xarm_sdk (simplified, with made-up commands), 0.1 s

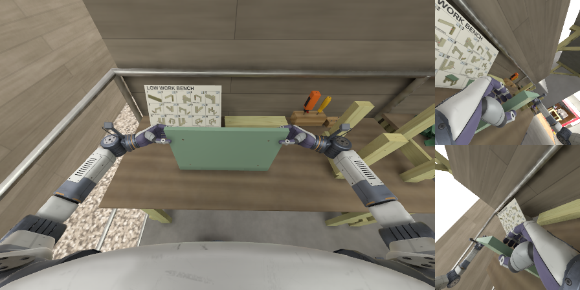R 503 -243 250, -32 95 0, 95 32 0, 26, tips 15 26 124, 21 67 125, 4 68 125, -12 68 122, -27 70 110. L 510 185 248, -34 -94 0, -94 34 0, 27, tips 15 -26 124, 20 -67 125, 4 -68 125, -13 -68 121, -27 -70 109. Base. Head 0 52. Camera 126 0 686, 62 0 -79, 0 -100 0
right.set_servo_cartesian([503.1, -242.9, 249.8, 179.8, -89.8, 108.6])
right.set_gripper_position(234)
right.move_thumb(15.4, 26.1, 124.1)
right.move_index(21.1, 67.4, 125.3)
right.move_middle(4.2, 67.5, 125.1)
right.move_ring(-12.1, 67.6, 121.6)
right.move_little(-27.5, 69.8, 109.5)
left.set_servo_cartesian([509.5, 185.1, 248.0, -85.1, -89.8, 155.4])
left.set_gripper_position(236)
left.move_thumb(14.7, -25.6, 124.3)
left.move_index(20.2, -67.0, 125.4)
left.move_middle(4.1, -67.7, 125.3)
left.move_ring(-12.8, -67.6, 121.4)
left.move_little(-27.2, -69.8, 108.9)
base.move(0.0, 0.0, 0.0)
head.move(0.0, 52.0)

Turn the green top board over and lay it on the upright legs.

right.set_servo_cartesian([501.9, -240.4, 219.8, 179.8, -89.8, 102.1])
right.move_thumb(15.3, 26.3, 124.0)
right.move_index(21.1, 67.4, 125.4)
right.move_ring(-12.1, 67.5, 121.6)
right.move_little(-27.5, 70.0, 109.6)
left.set_servo_cartesian([508.2, 182.6, 215.0, 57.0, -89.7, 19.3])
left.set_gripper_position(235)
left.move_thumb(15.0, -25.4, 124.0)
left.move_index(21.0, -67.7, 125.6)
left.move_middle(3.3, -68.5, 125.2)
left.move_ring(-12.7, -66.9, 121.3)
left.move_little(-27.3, -70.0, 108.9)
base.move(0.0, -0.2, 0.0)
head.move(-0.2, 52.0)
